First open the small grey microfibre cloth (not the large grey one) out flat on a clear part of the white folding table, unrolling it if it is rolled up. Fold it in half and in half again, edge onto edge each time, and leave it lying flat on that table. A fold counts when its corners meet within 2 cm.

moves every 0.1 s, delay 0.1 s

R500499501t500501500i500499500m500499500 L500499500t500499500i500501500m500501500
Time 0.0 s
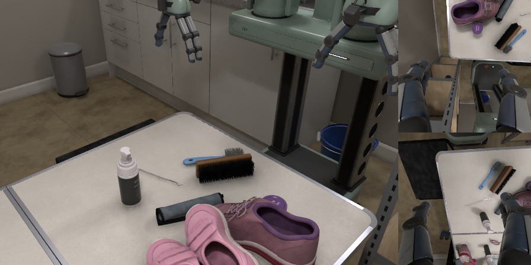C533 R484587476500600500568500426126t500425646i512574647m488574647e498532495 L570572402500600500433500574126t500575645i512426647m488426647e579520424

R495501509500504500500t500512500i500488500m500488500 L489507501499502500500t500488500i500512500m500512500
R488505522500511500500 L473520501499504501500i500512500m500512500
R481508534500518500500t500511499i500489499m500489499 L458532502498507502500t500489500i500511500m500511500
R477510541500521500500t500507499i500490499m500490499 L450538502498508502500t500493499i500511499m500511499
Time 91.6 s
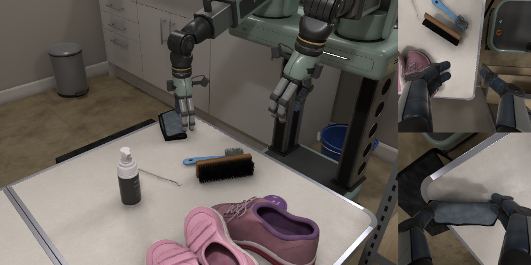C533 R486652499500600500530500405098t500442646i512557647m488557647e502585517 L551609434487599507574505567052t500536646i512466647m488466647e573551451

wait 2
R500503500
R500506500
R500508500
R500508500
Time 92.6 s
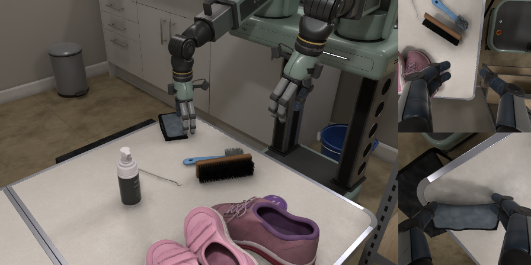C533 R487655499500600500530500405098t500442646i512557647m488557646e503587517 L551609434487599507574505567052t500536646i512466647m488466647e573551451

hold
Rm500501500
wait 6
Rt500500499
Rm500501501
hold
R500501500500499500500
hold
R500501500t500500501
hold
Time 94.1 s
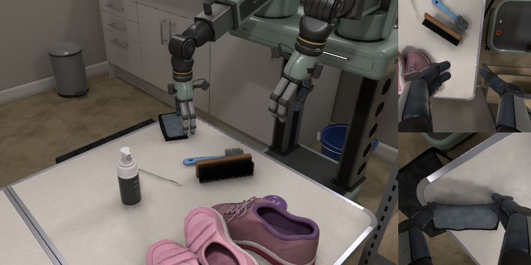C533 R487655499500600499531499405098t500442645i512557647m488558647e503587518 L551609434487599507574505567052t500536646i512466647m488466647e573551451

hold
Rm500500499
R500498500
R500493500
R500487500
R500483500m500500501
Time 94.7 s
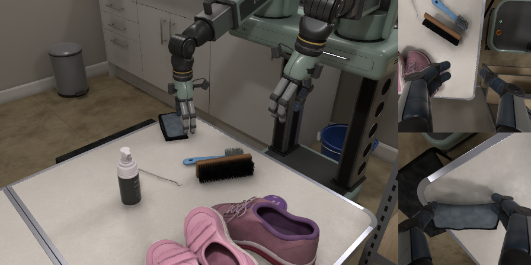C533 R487654499500600500531500405098t500442646i512557647m488557646e503587518 L551609434487599507574505567052t500536646i512466647m488466647e573551451

R500481500
R499479500
R495476499500502500500m500499500
R490474498500504500500
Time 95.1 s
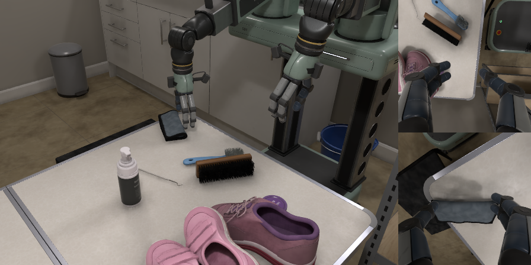C533 R487648499500600500531500405099t500442646i512557647m488558647e503583518 L551609434487599507574505567052t500536646i512466647m488466647e573551451

R482475495500507500500
R474478493500511500500
R473484493500511500500
R481490495
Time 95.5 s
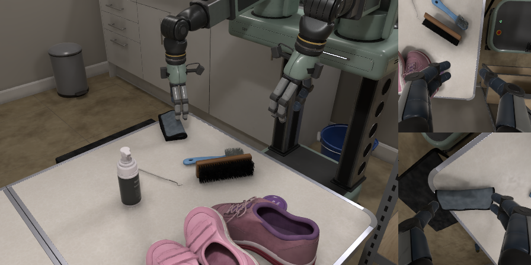C533 R481641498500600500523500403098t500442646i512557647m488557647e499576516 L551609434487599507574505567052t500536646i512466647m488466647e573551451

hold
R497498500
hold
hold
hold
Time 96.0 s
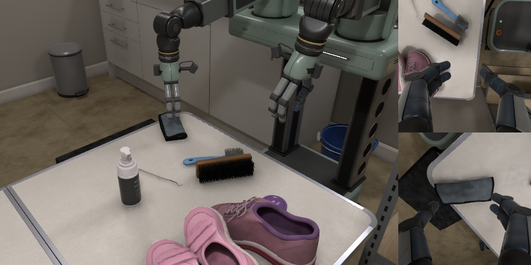C533 R477639497500600500518500402098t500442646i512557647m488557647e495575515 L551609434487599507574505567052t500536646i512466647m488466647e573551451

hold
R507508502500494500500
R514517504500488500500
R519523506500484500500
R518524506500484500500
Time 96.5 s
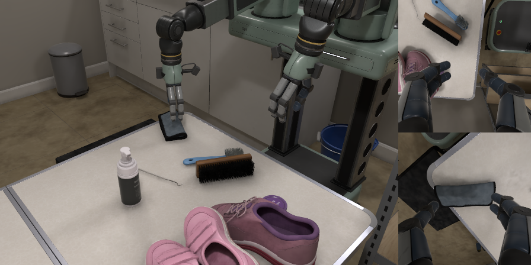C533 R480642498500600500525500403098t500442646i512557647m488557647e496576515 L551609434487599507574505567052t500536646i512466647m488466647e573551451

R513521504500488500500
R508518502
R505514501
R503512501500501500500
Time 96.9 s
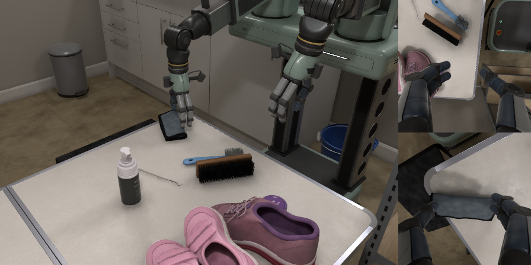C533 R484649499500600500537500407098t500442646i512557647m488557647e500582517 L551609434487599507574505567052t500536646i512466647m488466647e573551451

R504508501500504500500
R505505501500506500500
R505503501500506500500
R505503501500506500500
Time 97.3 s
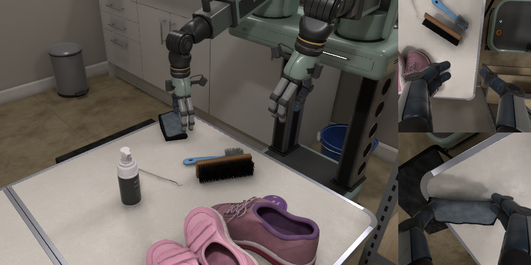C533 R485652499500600500534500406098t500442646i512557647m488557647e501585517 L551609434487599507574505567052t500536646i512466647m488466647e573551451

R504505501500505500500
R503506501
R502507501500502500500
R501507501
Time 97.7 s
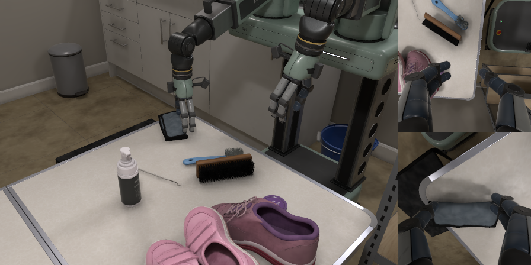C533 R487654499500600500529500404098t500442646i512557647m488557647e503586517 L551609434487599507574505567052t500536646i512466647m488466647e573551451

R500505500
hold
hold
Rm500501500
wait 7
Rm500501500
Rt500501500
hold
hold
R500496500
R500491500
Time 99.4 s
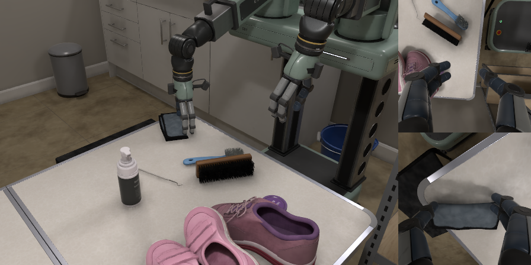C533 R487655499500600500528500404098t500442645i512557647m488557646e503587518 L551609434487599507574505567052t500536646i512466647m488466647e573551451

R500486500
R500482500m500501500
R499479500
R498476499m500499500
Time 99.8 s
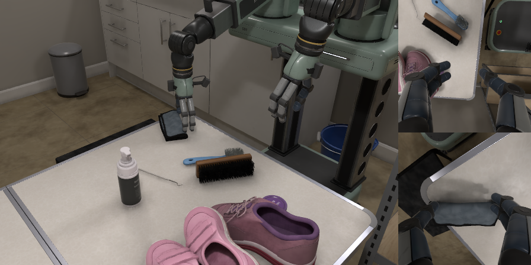C533 R487652499500600500528500404098t500442646i512557647m488558647e503585518 L551609434487599507574505567052t500536646i512466647m488466647e573551451

R493474498
R487474497500502500500
R478477494500505500500
R472482493500507500500
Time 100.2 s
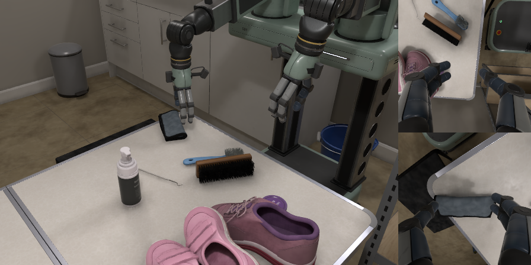C533 R485644499500600500528500404098t500442646i512557647m488557647e502578517 L551609434487599507574505567052t500536646i512466647m488466647e573551451

R477488494
R486493496
R494497498500502500500
hold
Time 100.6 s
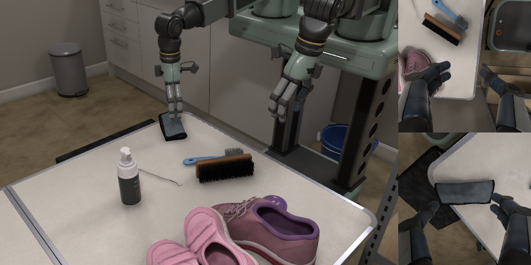C533 R478640497500600500522500403098t500442646i512557647m488557647e495575515 L551609434487599507574505567052t500536646i512466647m488466647e573551451

hold
hold
R500502500t500512500i500488500m500488500
R501506499500499500500
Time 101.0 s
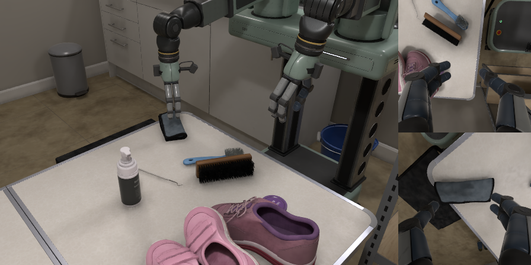C533 R477639497500600500521500402097t500442646i512557647m488557647e494575515 L551609434487599507574505567052t500536646i512466647m488466647e573551451

R501508499i500488500m500488500
R500510498t500505500i500488500m500488500
R500510498t500503500i500488500m500488500
R500510498t500504500i500490500m500490500
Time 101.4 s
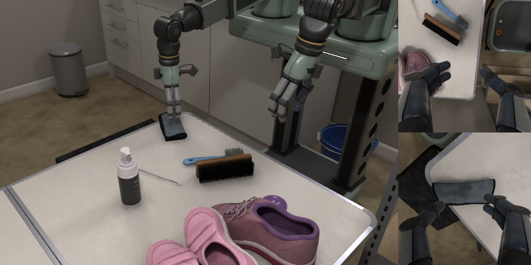C533 R477642496500600500522500402070t500454646i512541647m488541647e495577514 L551609434487599507574505567052t500536646i512466647m488466647e573551451

R500510499t500507500i500495500m500495500
R500510499500499500500t500510500i500497500m500497500
R500509499t500503500i500497500m500497500
R500509498t500509499i500491499m500491499
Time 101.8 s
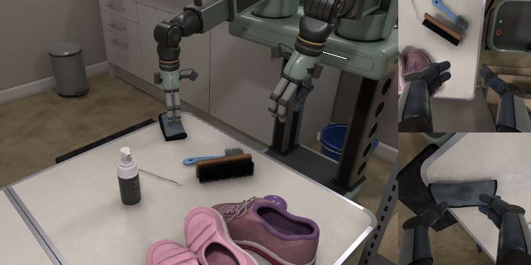C533 R477646496500600500522500403055t500462646i512534647m488534647e494580514 L551609434487599507574505567052t500536646i512466647m488466647e573551451

R500510498t500503500i500498500m500498500
R500511499t500510498i500495499m500495499
R500513499t500500501i500504500m500504500
R500515500t500499500
